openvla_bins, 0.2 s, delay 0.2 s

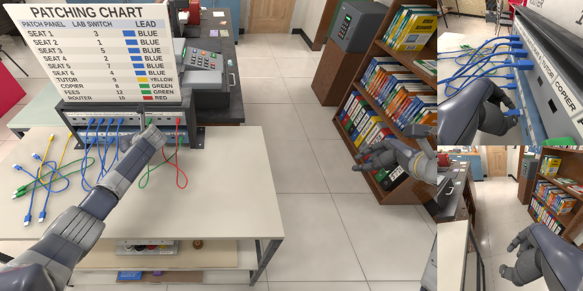R 371 43 555, -45 37 81, 53 -62 58, 15, tips 15 25 124, 15 68 125, 6 43 74, -10 40 66, -22 39 59. L -325 -18 832, -5 -1 100, 98 -17 5, 1, tips 14 -35 124, 17 -58 126, 7 -45 62, -10 -43 55, -22 -42 51. Base. Head 0 47. Camera 1494, 0 -68 -73

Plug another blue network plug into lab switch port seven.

128 128 128 128 128 128 40 128 128 128 128 128 128 128 128 128 128 128 128 128 128 128 129 124 131 128 128 128 0 129 127 127 129 129 127 128 128 128 128 128 128 128 128 128 128 128 128 128 128
